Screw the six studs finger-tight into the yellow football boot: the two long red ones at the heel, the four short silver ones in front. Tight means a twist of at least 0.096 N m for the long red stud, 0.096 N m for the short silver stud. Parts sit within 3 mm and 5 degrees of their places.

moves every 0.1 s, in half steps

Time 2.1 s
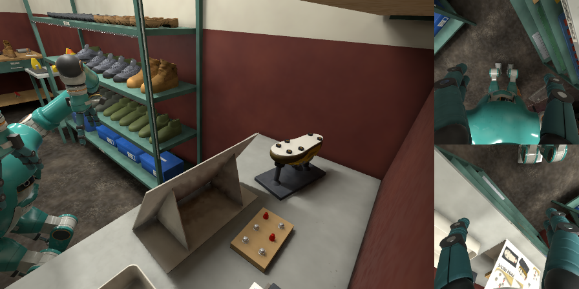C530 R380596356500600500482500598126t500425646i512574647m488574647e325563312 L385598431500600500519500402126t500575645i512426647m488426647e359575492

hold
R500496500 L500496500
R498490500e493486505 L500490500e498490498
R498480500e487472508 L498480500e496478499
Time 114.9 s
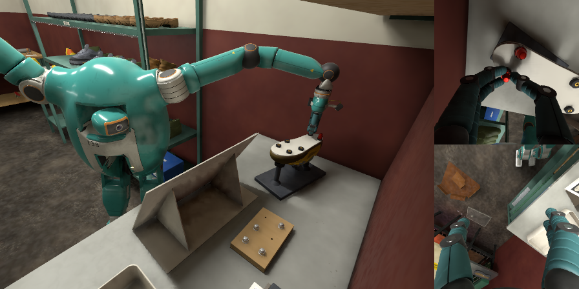C530 R333534359500600500600500508126t500425646i512574647m488574647e303496424 L604601456500600501455501411006t500514645i512492646m488489647e534535480

L500500503500606500500t500489496
L501500502500606500500
L501500502500604500500e502512506
L501500502500580500500
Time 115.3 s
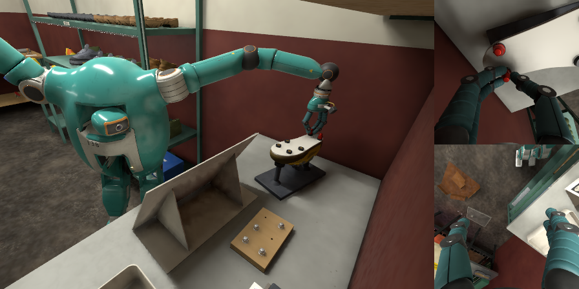C530 R333534359500600500600500508126t500425646i512574647m488574647e303496424 L604601456500600500402501481006t500514646i512492646m488489646e534537482

L501500502500538500500t500491496i500504498
Lt500492496m500507497
Lt500492497i500503499m500506498
hold
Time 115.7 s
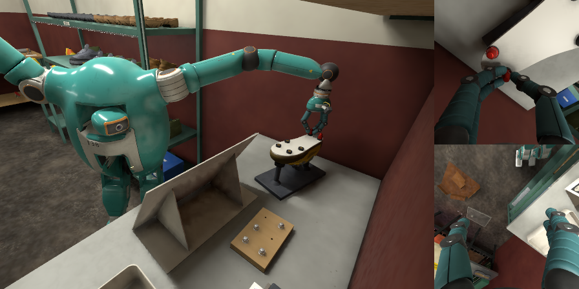C530 R333534359500600500600500508126t500425646i512574647m488574647e303496424 L604601456500600500400500498006t500514645i512492646m488489646e534537482

L501500502500498500500t500496499i500501500m500503499
L501500502500494500500t500499500i500501500m500501500
L501500502500478500500t500501500i500499500m500498500
L501500502500456500500t500503500i500497500m500497500
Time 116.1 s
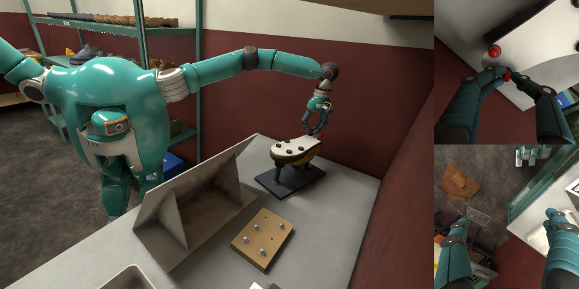C530 R333534359500600500600500508126t500425646i512574647m488574647e303496424 L604601456500600500401500485009t500516646i512492646m488488647e534537482

L500500500500430500500t500504500i500495500m500496500
L500500500500408500500t500508499i500488500m500491500
L500500500500396500500i500487500e500496497
L499500498500392500500t500503500
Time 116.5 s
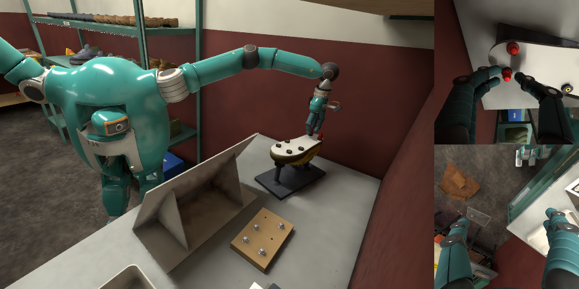C530 R333534359500600500600500508126t500425646i512574647m488574647e303496424 L604601456500600500435500424025t500523645i512480646m488480647e534535481

L499500498500392500500i500496501
L500500500500390500500t500499500
L500500500500390500500e497494497
L498500501502392499500i500501500
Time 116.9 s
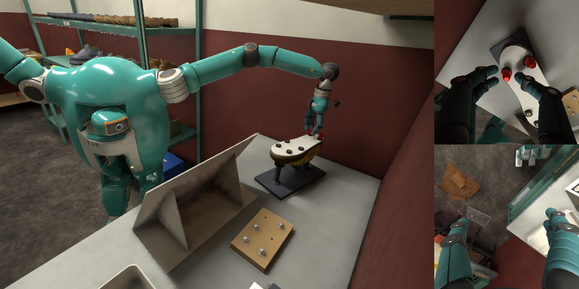C530 R333534359500600500600500508126t500425646i512574647m488574647e303496424 L604601456500600501513501401027t500522645i512478647m488479647e534534480

L498500501502390499500
L499500498500390500500
L499500498499392498500e500494497
L502500499499392498500
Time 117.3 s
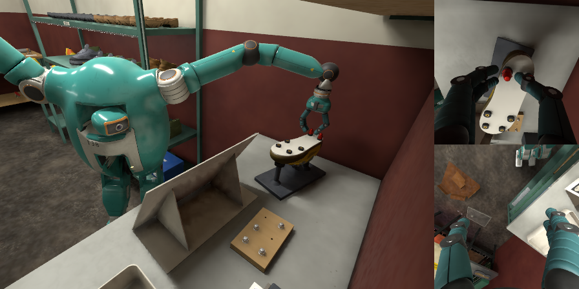C530 R333534359500600500600500508126t500425646i512574647m488574647e303496424 L604601456500600501576500435026t500522645i512478647m488479647e534531479

L500500500500390500500
L500500500500392500500e499494493
L500500500500392500500
L500500500500390500500
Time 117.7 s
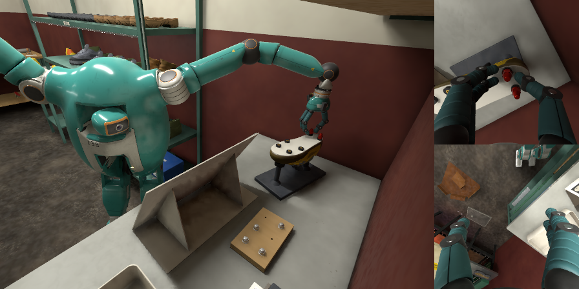C530 R333534359500600500600500508126t500425646i512574647m488574647e303496424 L604601456500600501597500523026t500522645i512478647m488479647e534530477

L500500500500390500500
L500500500500392500500e500496497
L501500502500406500500
L501500502500436500500
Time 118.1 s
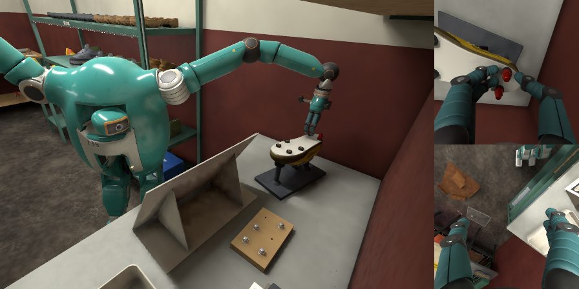C530 R333534359500600500600500508126t500425646i512574647m488574647e303496424 L604601456500600500561500579026t500522645i512478647m488479647e534528476

L500500500500466500500
L500500500500486500500
hold
hold
hold
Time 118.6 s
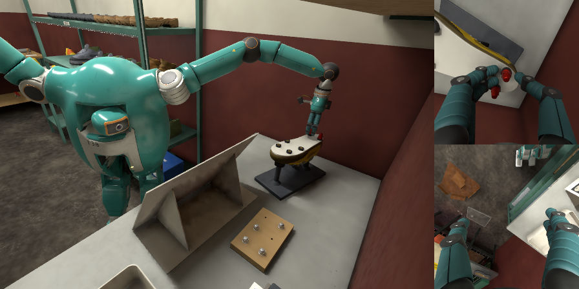C530 R333534359500600500600500508126t500425646i512574647m488574647e303496424 L604601456499600500547500588026t500522645i512478647m488479647e534528475

Lt500492500i500509500m500509500
Lt500498499i500503499m500503499
Lt500490497i500508498m500508498
Lt500496500i500506500m500506500
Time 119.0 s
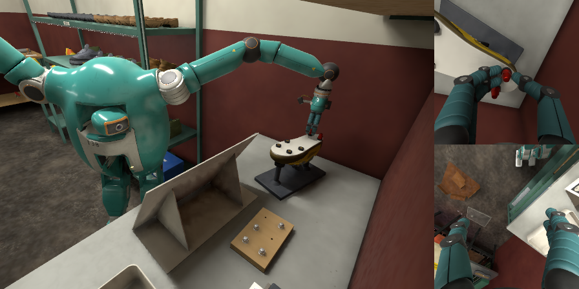C530 R333534359500600500600500508126t500425646i512574647m488574647e303496424 L604601456499600500547500588017t500517644i512484646m488484646e534528475

Lt500498501i500504501m500504501
Lt500504502i500503501m500503501
Lt500496498i500503498m500503498
Lt500487495i500509496m500509496
Lt500486494
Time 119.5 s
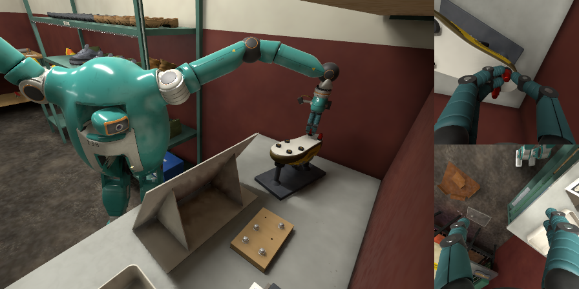C530 R333534359500600500600500508126t500425646i512574647m488574647e303496424 L604601456499600500547500588008t500515645i512490645m488489646e534528475

Lt500491497i500504499m500507498
L499500498500512500500t500490496i500505498m500509496
L500500497500530500500t500488495i500507497m500511495
L499500498500554500500t500486494i500508496m500512495
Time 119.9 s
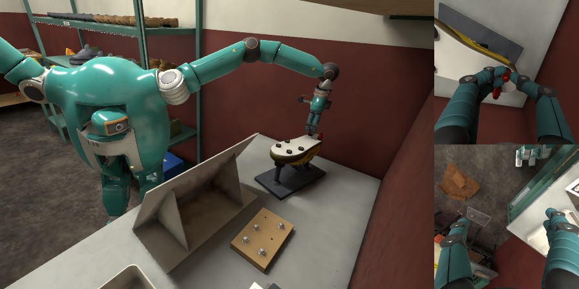C530 R333534359500600500600500508126t500425646i512574647m488574647e303496424 L605601457499600500556500583006t500513644i512491645m488489646e534528475

L499500498500582500500t500484493i500509496m500513495
L499500498500600500500t500482491i500511495m500514494e500510510
L497500497500606500500t500480490i500512495m500515493
L496500498500606500500i500511495
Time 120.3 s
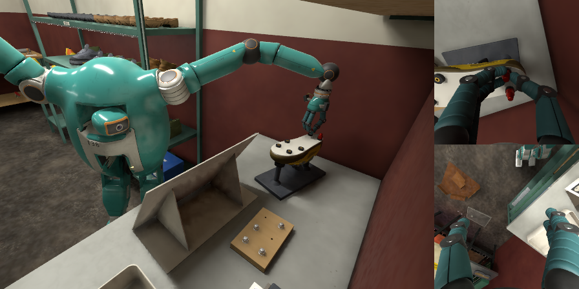C530 R333534359500600500600500508126t500425646i512574647m488574647e303496424 L605601456500600501596500526004t500513644i512493644m488490645e534530477

L497500500501606502500
L497500500501606502500e502510509
L497500500501606502500
L497500500498606501500
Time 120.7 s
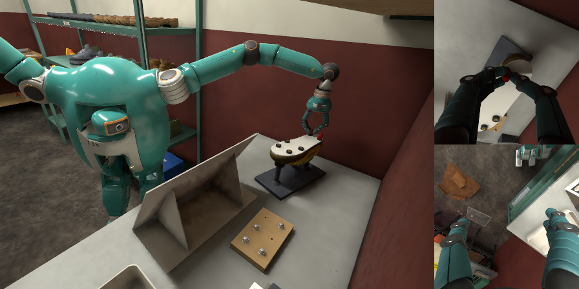C530 R333534359500600500600500508126t500425646i512574647m488574647e303496424 L605601456500600501586500449004t500513644i512493644m488491645e534531478

L497500500500606500500
L497498500500606500500e500510510
L498498501501606502500
L498498501501606502500
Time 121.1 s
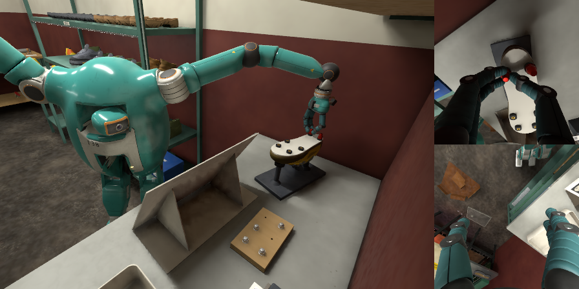C530 R333534359500600500600500508126t500425646i512574647m488574647e303496424 L605601456500600501522501403004t500513644i512493644m488490646e534533479

L498498501500604500500
L500498503500604500500e499512511
L500498503500606500500
L500498503498604501500
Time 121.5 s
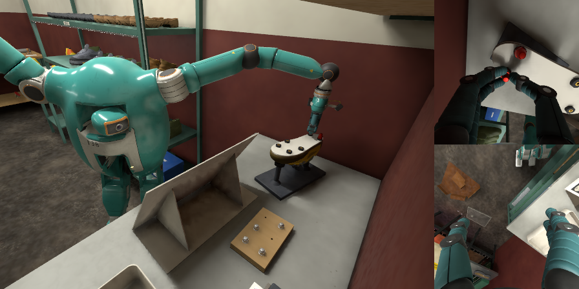C530 R333534359500600500600500508126t500425646i512574647m488574647e303496424 L604601456500600501445501416004t500512644i512493644m488490646e534535481

L500500503500604500500
L500500503500604500500
L501500502500606500500e501512504
L501500502500582500500
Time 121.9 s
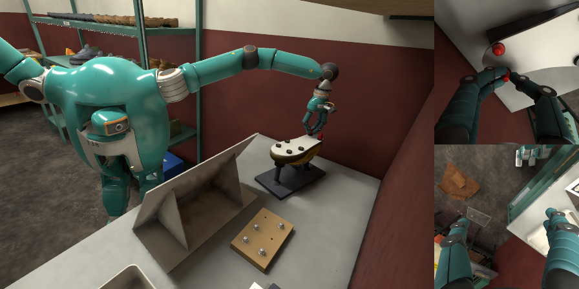C530 R333534359500600500600500508126t500425646i512574647m488574647e303496424 L604601456500600500402500481004t500513644i512493644m488490646e534537482

L501500502500538500500
hold
hold
L501500502500496500500t500485493i500509496m500511495
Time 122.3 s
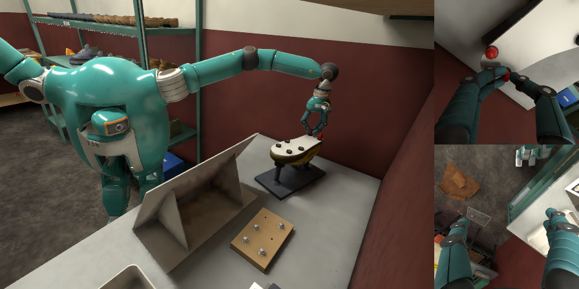C530 R333534359500600500600500508126t500425646i512574647m488574647e303496424 L604601456500600500400500498004t500512644i512493644m488490646e534537482

L501500502500488500500t500495498i500503499m500504499
L501498502500466500500t500501500i500499500m500499500
L501498502500442500500t500502500i500498500m500498500
L501500502500418500500t500503500i500496500m500497500e500496497
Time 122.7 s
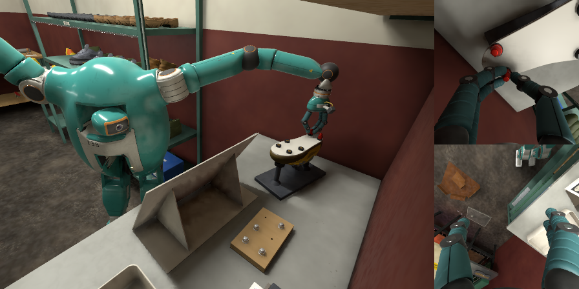C530 R333534359500600500600500508126t500425646i512574647m488574647e303496424 L604601456500600500404500474007t500515645i512492645m488489646e534536482

L500500500500400500500t500503500i500495500m500496500
L500500500500392500500t500507500i500488501m500492500
L500500500500390500500t500507500i500486502m500492500e499494496
L500500497500390500500t500504501m500494501
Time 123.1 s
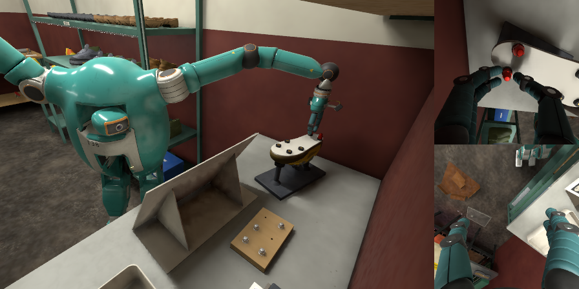C530 R333534359500600500600500508126t500425646i512574647m488574647e303496424 L604601457500600500452500412022t500521645i512482645m488482646e534535481

L500500497500392500500i500496502
L500500500502392499500i500500501
L498500501502390499500m500499500e499494498
L500500500499392498500
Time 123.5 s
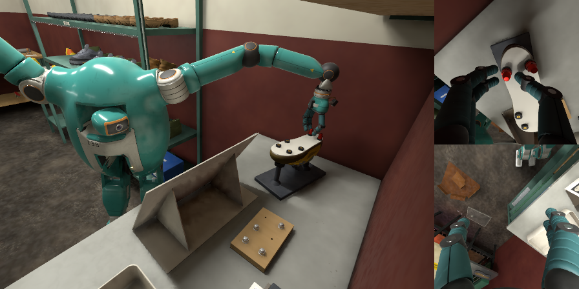C530 R333534359500600500600500508126t500425646i512574647m488574647e303496424 L604601456500600501533501406026t500522646i512478647m488479647e534533479

L500502500499392498500
L500502500500392500500
L501500502500390500500e501494494
L501500502500390500500
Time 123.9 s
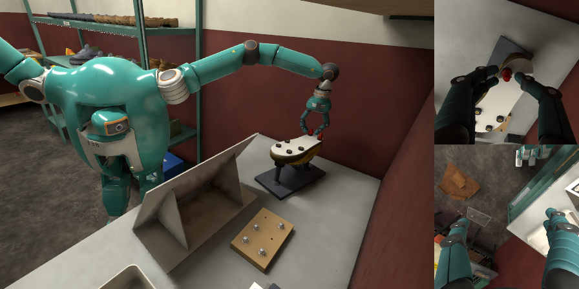C530 R333534359500600500600500508126t500425646i512574647m488574647e303496424 L604601456500600501592500461026t500522646i512479647m488479647e534531478

L500500500500390500500
L500500500500392500500
L499498498500392500500e501496494
L500498500500392500500
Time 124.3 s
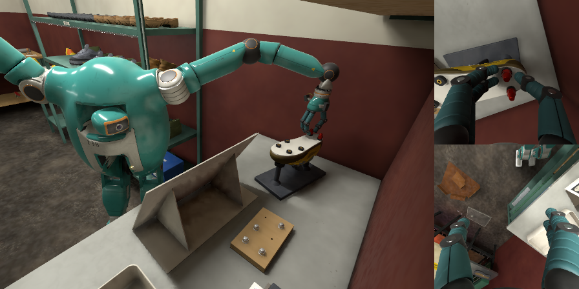C530 R333534359500600500600500508126t500425646i512574647m488574647e303496424 L604601456500600501591500542026t500522646i512479647m488479647e534529476

L501498502500396500500
L501500502500422500500
L500502500500452500500
L500502500500476500500
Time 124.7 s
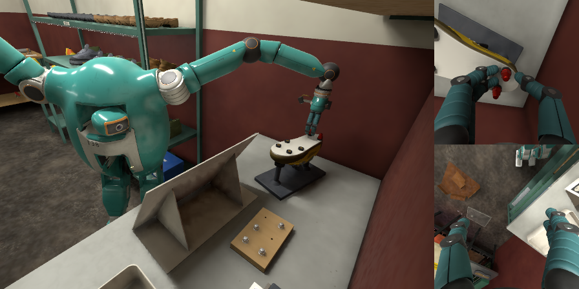C530 R333534359500600500600500508126t500425646i512574647m488574647e303496424 L605601457499600500551500586026t500522646i512479647m488479647e534528475

L500502500
hold
hold
Lt500495500i500505500m500504500
Lt500494500i500511500m500511500
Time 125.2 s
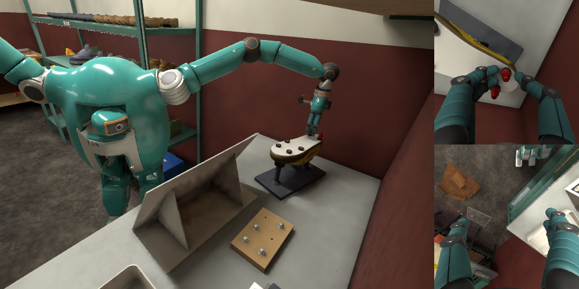C530 R333534359500600500600500508126t500425646i512574647m488574647e303496424 L605601457499600500548500588025t500521646i512479647m488479647e534528474

Lt500494500i500507500
Lt500494500i500506500m500505500
Lt500497500i500501500
Lt500494497i500505498m500505498
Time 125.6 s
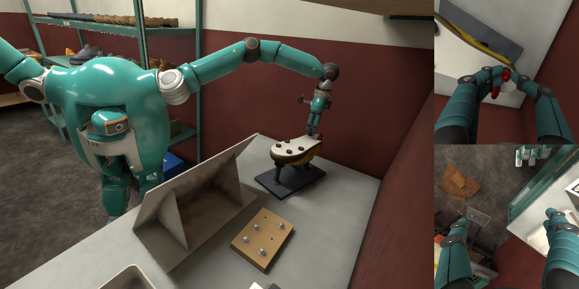C530 R333534359500600500600500508126t500425646i512574647m488574647e303496424 L605601457499600500548500588011t500515646i512487647m488487647e534528474

Lt500487494i500510496m500510496
Lt500482491i500514494m500514494
L499500498500504500500m500514494
L499498498500520500500t500483492m500514494
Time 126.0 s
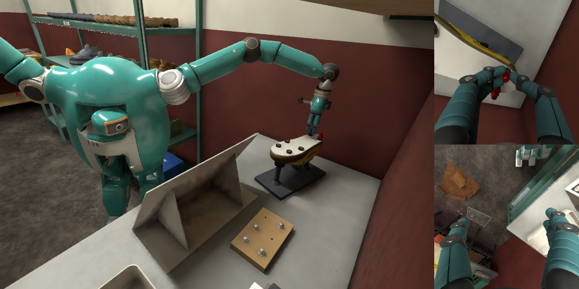C530 R333534359500600500600500508126t500425646i512574647m488574647e303496424 L605601457499600500551500586006t500513645i512491645m488489646e534528474

L500498500500540500500t500485493i500510496m500512495
L500498500500568500500e500508510
L499498498500592500500t500484493i500511496m500513495
L499498498500602500500t500483492i500511495m500514494
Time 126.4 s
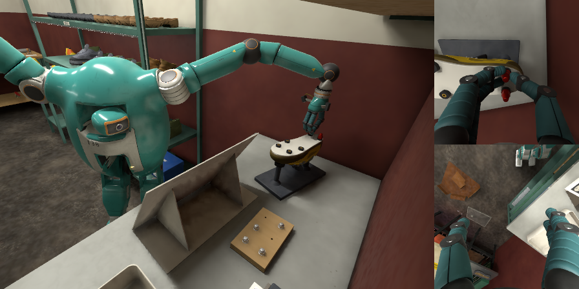C530 R333534359500600500600500508126t500425646i512574647m488574647e303496424 L605601456499600501589500545006t500513645i512491646m488489646e534529476

L499498498500604500500t500481491i500512495m500515494
L499500498500604500500m500514494e500510510
L497500500500606500500t500482491m500513494
L498500501500606500500t500483492i500511495
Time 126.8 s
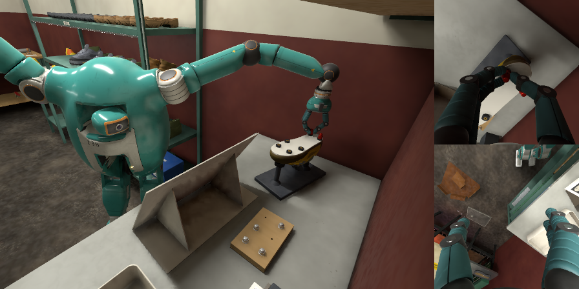C530 R333534359500600500600500508126t500425646i512574647m488574647e303496424 L605601456500600501597500476006t500513645i512491646m488490646e534531477

L498500501500604500500t500484492i500510495
L498498501500604500500m500512495e500510510
L498498501501604502500
L498498501500606500500
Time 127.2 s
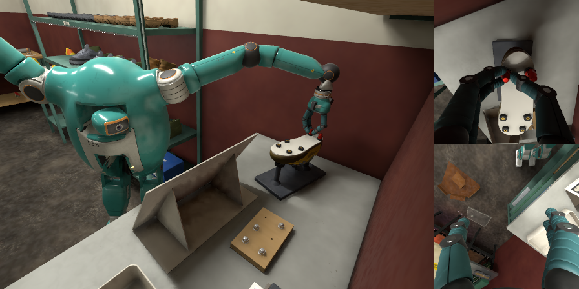C530 R333534359500600500600500508126t500425646i512574647m488574647e303496424 L605601456500600501542501409006t500513645i512491646m488490646e534533479

L498498501500604500500
L498498501500604500500e500510510
L498498501498604501500
L498498501498604501500
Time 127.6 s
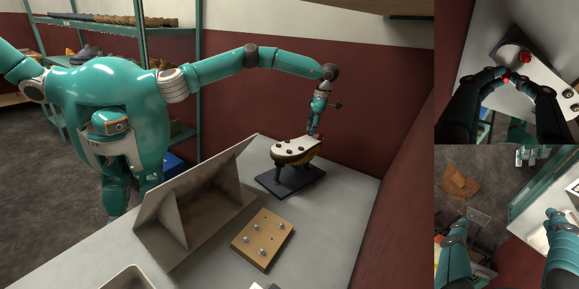C530 R333534359500600500600500508126t500425646i512574647m488574647e303496424 L604601456500600500464500407006t500513645i512491646m488490646e534535480

L500498503501604502500
L500498503501606502500e499512506
L500498503500606500500
L500498503500604500500
